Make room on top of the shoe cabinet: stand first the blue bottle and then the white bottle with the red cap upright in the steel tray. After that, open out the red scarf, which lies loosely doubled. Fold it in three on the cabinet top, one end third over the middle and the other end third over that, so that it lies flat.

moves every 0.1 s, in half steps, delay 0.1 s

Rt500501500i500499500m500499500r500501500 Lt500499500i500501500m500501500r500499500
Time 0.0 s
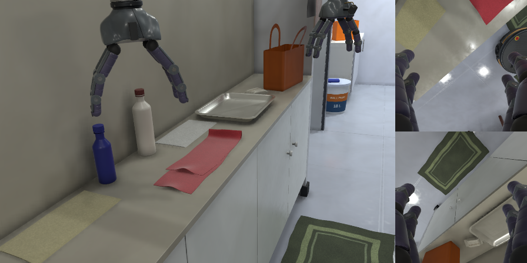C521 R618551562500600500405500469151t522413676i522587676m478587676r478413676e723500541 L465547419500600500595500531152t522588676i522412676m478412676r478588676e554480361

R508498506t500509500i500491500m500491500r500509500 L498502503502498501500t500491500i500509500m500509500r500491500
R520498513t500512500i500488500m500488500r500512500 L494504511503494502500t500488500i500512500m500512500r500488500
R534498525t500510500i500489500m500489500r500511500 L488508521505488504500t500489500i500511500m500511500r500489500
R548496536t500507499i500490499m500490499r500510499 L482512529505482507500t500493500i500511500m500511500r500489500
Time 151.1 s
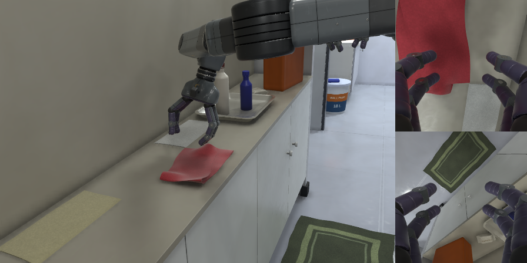C521 R636550575500600500405500469079t522451676i522549676m478549676r478451676e737501540 L486598500467593485411474537080t522550676i522451676m478453676r478548676e527515408

L498498506492536497500t500489500i500512500m500512500r500488500
L498500506494536498500t500488500i500511500m500505500r500489500
L498500506494536498500t500488500i500505500m500505500r500495500
L498498506494536498500t500495500i500504500m500505500r500496500
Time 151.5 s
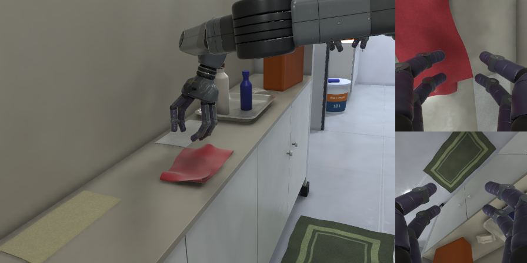C521 R636550575500600500405500469079t522451676i522549676m478549676r478451676e737501540 L485598501465593489423478560053t522538676i522465676m478464676r478534676e527514406

L498500506494536498500t500499500i500501500m500501500r500499500
L498502506494536498500t500494499i500510498m500509498r500489498
L497504508494536498500t500497500i500501500m500501500r500499500
L497502508496536499500t500494499i500508498m500510498r500492498
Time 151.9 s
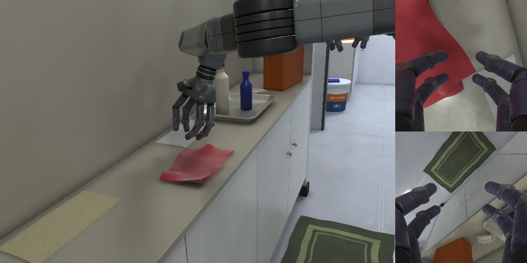C521 R636550575500600500405500469079t522451676i522549676m478549676r478451676e737501540 L485598503464593495443483580041t522531675i522471675m478470675r478528675e527514405

L497502508496536499500t500501501i500497501m500498501r500504501
L498502509494536498500
L497502508494536498500m500495501
L495502509494536498500t500501500
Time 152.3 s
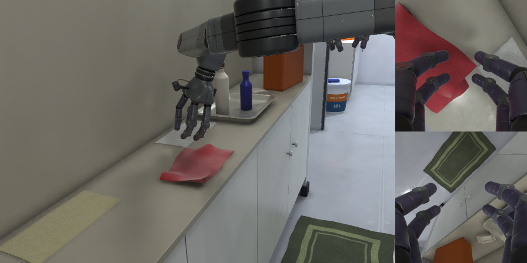C521 R636550575500600500405500469079t522451676i522549676m478549676r478451676e737501540 L484599505465594500467487593042t522531676i522470676m478470676r478530676e527513403

L495504509494536498500
L497504510494536498500
L497502508494536498500
L497502508494536498500
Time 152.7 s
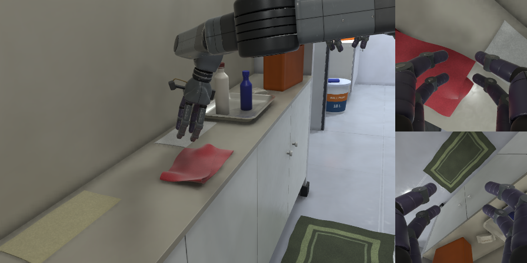C521 R636550575500600500405500469079t522451676i522549676m478549676r478451676e737501540 L483599507467594505494492600044t522532676i522469676m478469676r478531676e528513403

L495504506494536498500
L495504509496536499500
L495502509496536499500
L495502509494534498500
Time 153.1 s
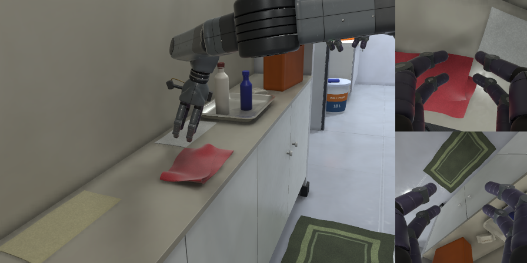C521 R636550575500600500405500469079t522451676i522549676m478549676r478451676e737501540 L482600509470595509518496598044t522532676i522469676m478469676r478531676e528513403

L497502508495530496500
L498502506497524498500
L498500503497518500500
L499500502497512500500
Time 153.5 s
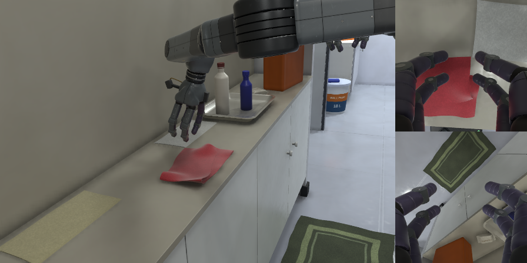C521 R636550575500600500405500469079t522451676i522549676m478549676r478451676e737501540 L481601511474596512542500591044t522532676i522469676m478469676r478531676e527514404

L500500500500506500500
hold
hold
hold
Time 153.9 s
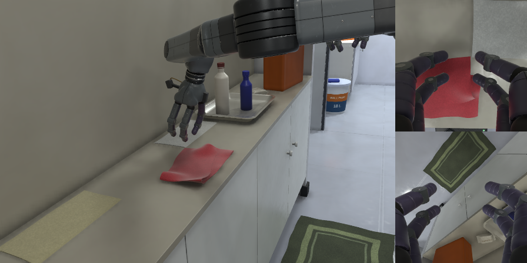C521 R636550575500600500405500469079t522451676i522549676m478549676r478451676e737501540 L481601511475596513546500589044t522532676i522469676m478469676r478531676e527514404

L494508498500496500500t500502500i500497500m500498500r500502500
L487516494500494500500
L480524489500492500500i500498500
L477530487500488500500
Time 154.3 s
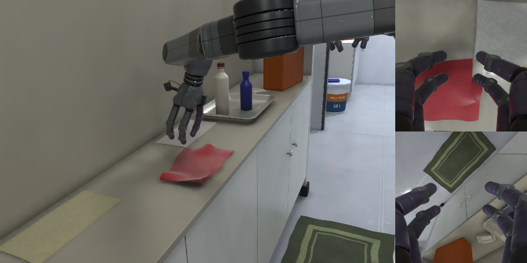C521 R636550575500600500405500469079t522451676i522549676m478549676r478451676e737501540 L479603510474596512543500590048t522533676i522467676m478467676r478533676e527514404

L480536489500490500500
L488536496
L494530498500498500500
L498520499
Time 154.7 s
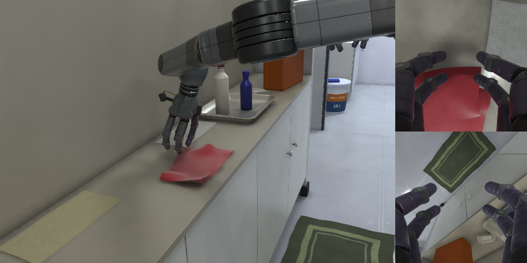C521 R636550575500600500405500469079t522451676i522549676m478549676r478451676e737501540 L476611508474596510538500593048t522534676i522466676m478467676r478533676e527516406

L501510498
hold
hold
L500500500
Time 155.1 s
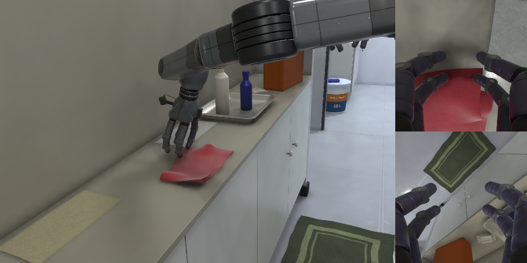C521 R636550575500600500405500469079t522451676i522549676m478549676r478451676e737501540 L476613508474596510537500593048t522534676i522466676m478467676r478533676e527517407

Lm500499500
hold
L500502500
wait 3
Lt500494500i500505500m500505500r500495500
hold
Lt500494500i500505500m500505500r500495500
Lt500494500i500505500m500505500r500495500
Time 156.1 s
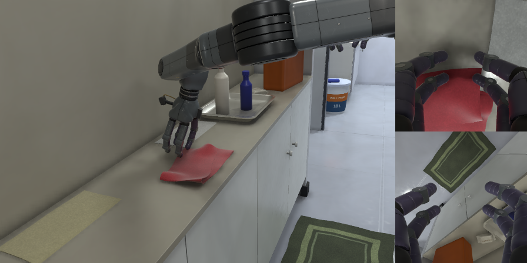C521 R636550575500600500405500469079t522451676i522549676m478549676r478451676e737501540 L475613508474596510537500593042t522530676i522469676m478468676r478531676e527517407

Lt500494500i500505500m500505500r500495500
Lt500494500i500505500m500505500r500495500
Lt500494500i500505500m500505500r500495500
Lt500494500i500505500m500505500r500495500
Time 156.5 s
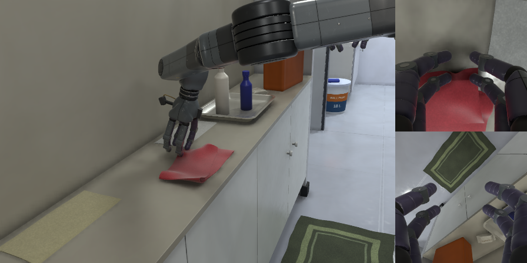C521 R636550575500600500405500469079t522451676i522549676m478549676r478451676e737501540 L475613508474596510537500593027t522521676i522476676m478474676r478525676e527517407

Lt500494500i500505500m500505500r500494500
Lt500494500i500505500m500505500r500494500
Lt500494500i500505500m500505500r500494500
Lt500494500i500505500m500505500r500494500
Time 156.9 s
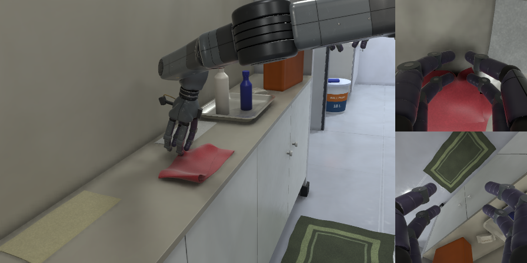C521 R636550575500600500405500469079t522451676i522549676m478549676r478451676e737501540 L475613508474596510537500593015t522515676i522481676m478478676r478520676e527517407

Lt500494500i500505500m500505500r500494500
Lt500494500i500505500m500505500r500494500
Lt500494500i500505500m500505500r500494500
Li500505500m500505500r500493500
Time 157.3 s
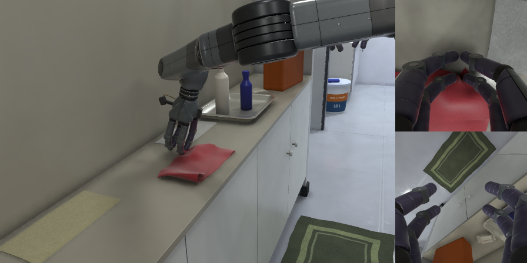C521 R636550575500600500405500469079t522451676i522549676m478549676r478451676e737501540 L475613508474596510537500593001t522507676i522487676m478483676r478514677e527517407

L500504500t500497499i500506499m500506499r500493499
L500504500i500508499m500507499r500492499
Li500508499m500502499r500496498
Li500508499m500502499
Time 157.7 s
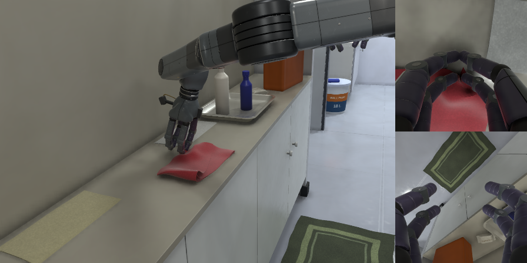C521 R636550575500600500405500469079t522451676i522549676m478549676r478451676e737501540 L476613508474596510537500593000t522504677i522489677m478486677r478510677e527517407

L498504499t500495498i500506497m500506498r500493497
Lt500490496i500512494m500512496r500486495
L500502500t500486493i500519490m500519492r500480491
Lt500483491i500523488m500522490r500478489
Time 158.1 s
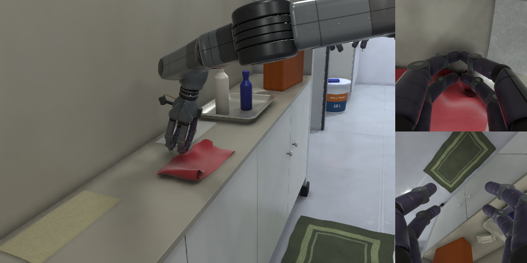C521 R636550575500600500405500469079t522451676i522549676m478549676r478451676e737501540 L475613508474596510537500593000t522505677i522490677m478487676r478507676e527517407

Li500523488
hold
hold
L500498500
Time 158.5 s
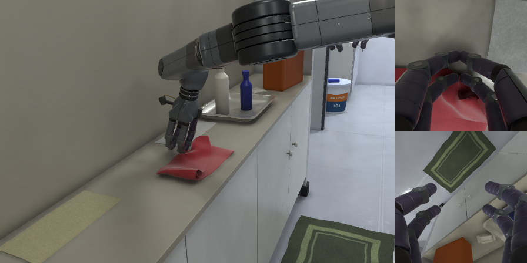C521 R636550575500600500405500469079t522451676i522549676m478549676r478451676e737501540 L475613508474596510537500593000t522504677i522491677m478487676r478506676e527517407

L500494500
L501486498
L502478497
L507466495
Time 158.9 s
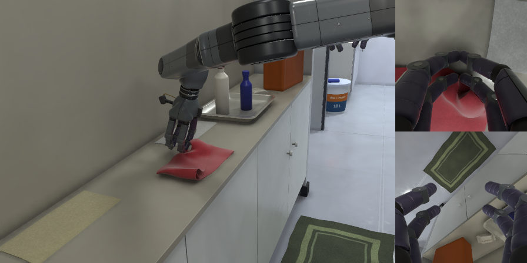C521 R636550575500600500405500469079t522451676i522549676m478549676r478451676e737501540 L476612508474596510537500593000t522504677i522491677m478487676r478506676e527517406

L510460490
L515460484
L519464482
L516472487
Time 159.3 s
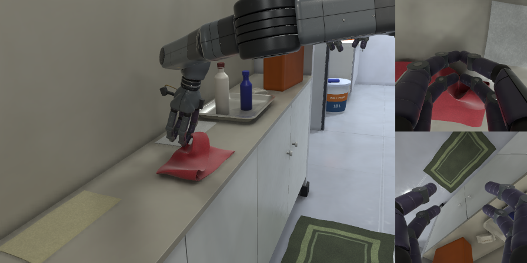C521 R636550575500600500405500469079t522451676i522549676m478549676r478451676e737501540 L478604506474596510537500593000t522504677i522491677m478487676r478506676e528513402

L510482490
L505492494
hold
hold
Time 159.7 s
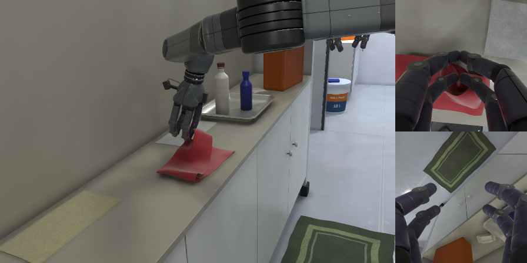C521 R636550575500600500405500469079t522451676i522549676m478549676r478451676e737501540 L480600503474596510537500593000t522504677i522491677m478487676r478506676e528511398

hold
hold
hold
hold
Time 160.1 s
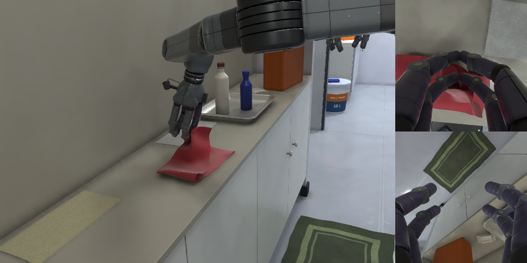C521 R636550575500600500405500469079t522451676i522549676m478549676r478451676e737501540 L480600503474596510537500593000t522504677i522491677m478487676r478506676e528511398

hold
hold
hold
L500498500
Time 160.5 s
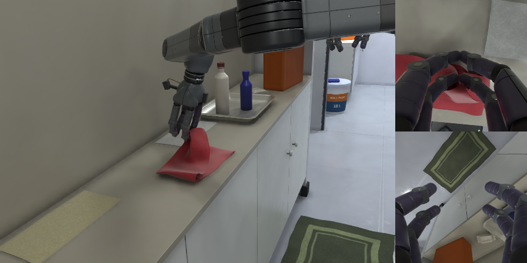C521 R636550575500600500405500469079t522451676i522549676m478549676r478451676e737501540 L480600503474596510537500593000t522504677i522491677m478487677r478505675e528511398

hold
hold
L507500501502504501500
L514502498502508504500
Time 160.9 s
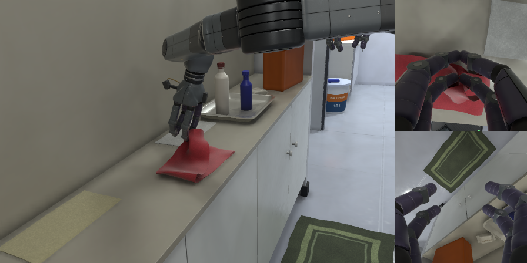C521 R636550575500600500405500469079t522451676i522549676m478549676r478451676e737501540 L480599504474596510537500593000t522504677i522491677m478486677r478505675e528511398

L520504498502512507500
L525506497504514508500
L523510500503512505500
L519518505502510504500
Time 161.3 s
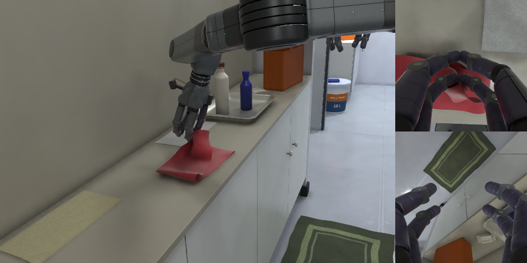C521 R636550575500600500405500469079t522451676i522549676m478549676r478451676e737501540 L484600503471595514545500590000t522504677i522491677m478486677r478505675e529509395

L512526507
L507532511
L503530510
L503522510
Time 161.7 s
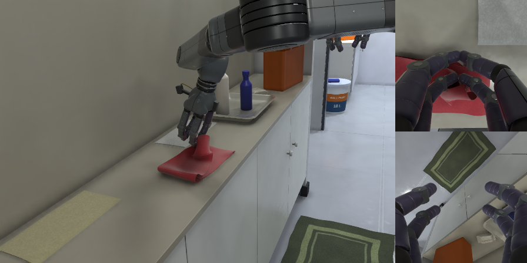C521 R636550575500600500405500469079t522451676i522549676m478549676r478451676e737501540 L487606505470594516548501587000t522504677i522491677m478486677r478505675e529510396

L501510506
L500502500
hold
hold
